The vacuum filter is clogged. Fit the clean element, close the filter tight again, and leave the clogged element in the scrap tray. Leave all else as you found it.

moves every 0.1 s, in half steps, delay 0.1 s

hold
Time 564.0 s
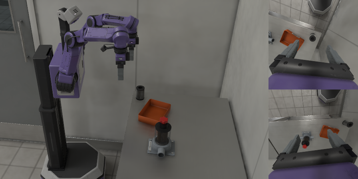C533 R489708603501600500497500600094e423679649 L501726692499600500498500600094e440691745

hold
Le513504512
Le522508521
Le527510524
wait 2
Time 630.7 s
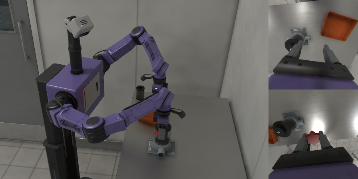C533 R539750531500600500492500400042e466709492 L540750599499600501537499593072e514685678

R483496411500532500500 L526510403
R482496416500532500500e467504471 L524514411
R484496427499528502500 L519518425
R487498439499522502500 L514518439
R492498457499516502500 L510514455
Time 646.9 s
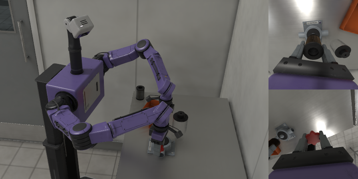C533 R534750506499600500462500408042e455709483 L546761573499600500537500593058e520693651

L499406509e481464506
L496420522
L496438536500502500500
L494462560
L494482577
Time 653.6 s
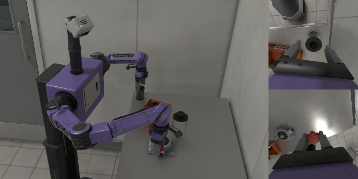C533 R534750506500600500462500408042e455709483 L518787693499600500537500593085e443752726

L498540499e491524486
L498528499e493516490
Le496508495
hold
hold
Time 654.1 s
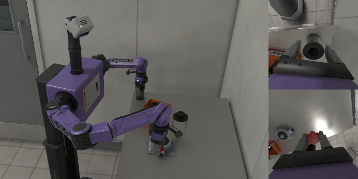C533 R534750506499600500462500408042e455709483 L518795693499600500537500593085e441757723

hold
L500500500500500500460
L500500500500500500460
L500500500500500500460
L500500500500500500490
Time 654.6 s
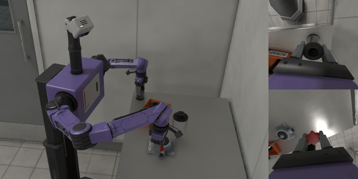C533 R534750506499600500462500408042e455709483 L518795693499600500537500593058e441757723

L500500500500500500490
L500500500500500500490
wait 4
L500494500
L500486500
L500470500
L501456498
L504444488
L506434475e538458522
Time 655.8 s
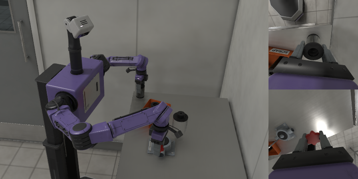C533 R534750506499600500462500408042e455709483 L518790693500600500537500593058e442754725

L512430457
L516430443
L520430431
L522428425
L523428420
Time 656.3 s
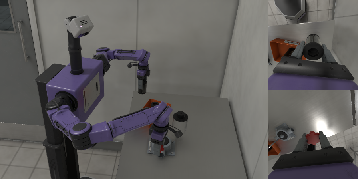C533 R534750506499600500462500408042e455709483 L521775683500600501537500593058e454743730

L522430418
L523436413
L523442410
L524452404
L524460399
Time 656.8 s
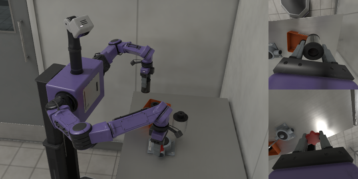C533 R534750506499600500462500408042e455709483 L526761664499600501537500593058e475728730

L523470396
L523474396
L523476396
L524472394
L526472395
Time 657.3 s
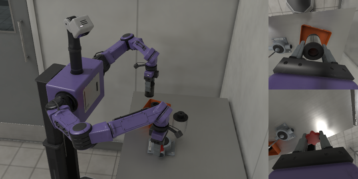C533 R534750506499600500462500408042e455709483 L531754642499600501537499593058e496713719

L526470398
L526472398
L525472397e554458411
L524474394e549462407
L524476394e543468405
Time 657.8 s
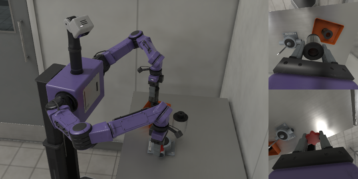C533 R534750506499600500462500408042e455709483 L536748619499600501537500593058e511701701

L524478394e537470404
L525478397e531476402
L525480400e526480403
L524482404e520486406
L524488411e516490413
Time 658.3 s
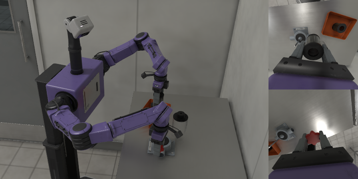C533 R534750506499600500462500408042e455709483 L540744597499600501537500593058e519694680

L521494419e511496419
L519500425e508500424
L517502431e506504430
L517502438e504506436
L515504444
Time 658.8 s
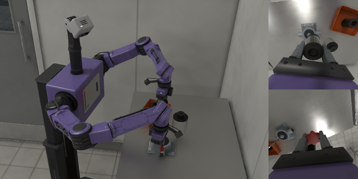C533 R534750506499600500462500408042e455709483 L544743579499600501537500593058e521693661

L513504458
L510504473
L507502487
hold
hold
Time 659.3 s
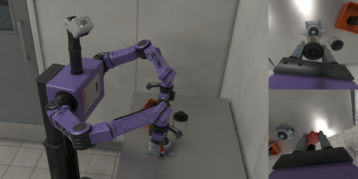C533 R534750506499600500462500408042e455709483 L546744572499600500537500593058e521694652

L502500501
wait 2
L500504503
L500508503
L501520506
L501530506
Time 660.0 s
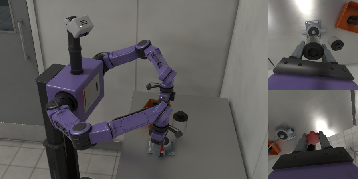C533 R534750506499600500462500408042e455709483 L546745572499600500537500593058e521695652

L499540504
L499546502e511524505
L499550502e512528504
L500552500e510528503
L500550500e509526501
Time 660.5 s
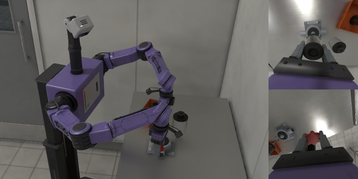C533 R534750506499600500462500408042e455709483 L546753573499600500537500593058e523698653

L500550500
L500550500
L498550499
L500546497
L500542497
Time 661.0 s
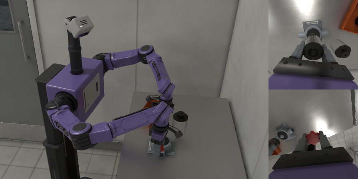C533 R534750506499600500462500408042e455709483 L546764573499600500537500593058e525704654

L500532500e506520499
L500522500
hold
L500504500
hold
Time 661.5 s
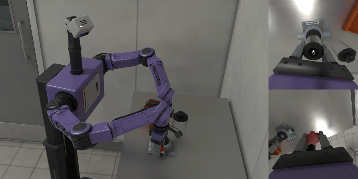C533 R534750506499600500462500408042e455709483 L546771572499600500537500593058e526707653

hold
L499502502
L499504502
L499510502
L499514502
L499520502
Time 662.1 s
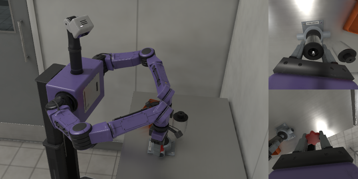C533 R534750506499600500462500408042e455709483 L546772572499600500537500593058e526707653

L499522502
L500522500
L500520500
L500520500
L499522502
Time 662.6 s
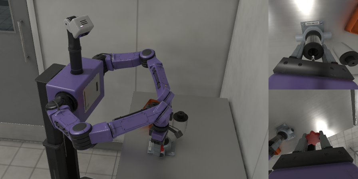C533 R534750506499600500462500408042e455709483 L546776572499600500537500593058e526709653

L499522502e503514500
L500520500e503516500
L500516500
L500510500
hold
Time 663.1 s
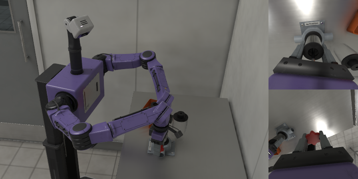C533 R534750506499600500462500408042e455709483 L546781573499600500537500593058e527712653

hold
hold
L499502502
L499500502500500500525
hold
hold
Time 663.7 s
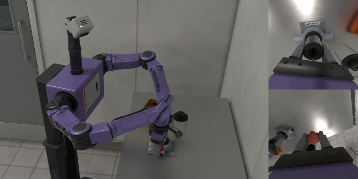C533 R534750506499600500462500408042e455709483 L546781573499600500537500593066e527712653

hold
hold
L500498500
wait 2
L500492500
L500480500
L500462500
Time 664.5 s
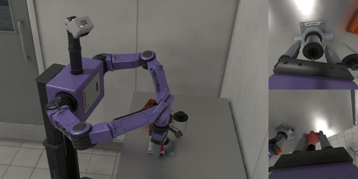C533 R534750506499600500462500408041e455709483 L546780573499600500537500593083e527712653

L500444500e495474504
L499426502e493466503
L499414502e492462501
L503414507e490460503
L509420511e490466510
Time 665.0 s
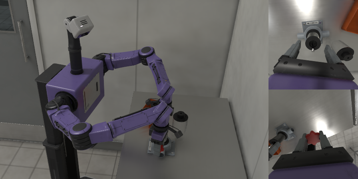C533 R534750506499600500462500408041e455709483 L546766573500600500537500593083e525706654

L520436527e494474515
L532454541e496484529
L544474559e500496542
L551488569e502506548
L554498576
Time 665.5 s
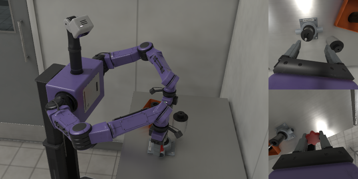C533 R534750506500600500462500408041e455709483 L552755580500600500537500593083e524701659

L556506577500500500497
L557514575
L558520574e502522541
L556530570e502526538
L551538569502500501496e503530534
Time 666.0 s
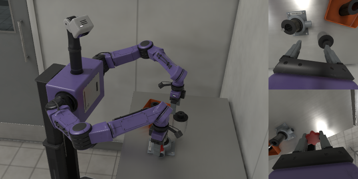C533 R534750506500600500462500408041e455709483 L565757596499600500537501593080e524703670

L548546564e501532533
L542550558
L533554546
L523556536501500498496
L512558521
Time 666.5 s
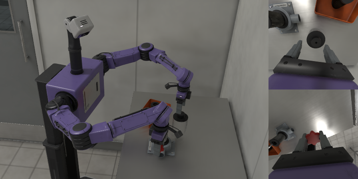C533 R534750506499600500462500408041e455709483 L574768609499600500537500593072e525710676

L506558512
L502554504e502526504
L500546500e502528504
L500534500e502518501
L500522500e500514503
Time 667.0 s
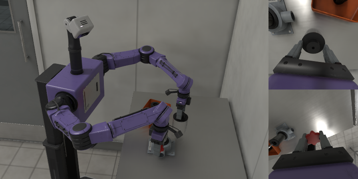C533 R534750506499600500462500408041e455709483 L575779611499600501538500593072e525715678

L500512500e499504502
Le500502500
hold
hold
hold
L499500502500500500460
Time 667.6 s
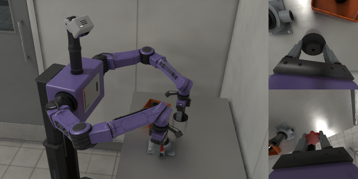C533 R534750506499600500462500408041e455709483 L575781611499600501538500593072e525717678

L499500502500500500460
L500500500500500500460
L500500500500500500490
L500500500500500500490
L500500500500500500490
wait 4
L500494500
L498488499
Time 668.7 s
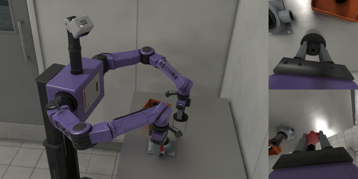C533 R534750506499600500462500408041e455709483 L575781611499600501537500593042e525717678

L498476499
L498466499
L500448500
L500432500e494472501
L500416500e494470501
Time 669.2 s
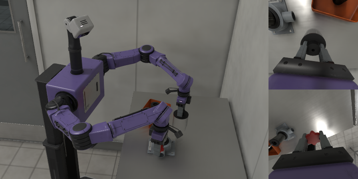C533 R534750506499600500462500408041e455709483 L575775611499600500538500593042e525714678

L498410499
L498406499
L496406495
L489410487
L482414477e491460481
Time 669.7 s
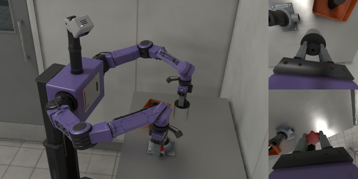C533 R534750506499600500462500408041e455709483 L575756610499600500538500593042e524706677

L473418466e493464475
L467424457e492464470
L462426450e490460466
L461430448e488458462
L458434445e489462460
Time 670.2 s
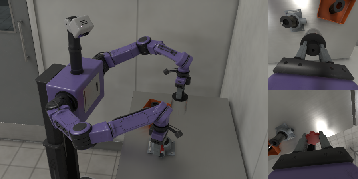C533 R534750506499600500462500408041e455709483 L569739602499600501537500593042e522698671

L458442442e488466459
L453454439e489474460
L451466435
L446478431
L444488428
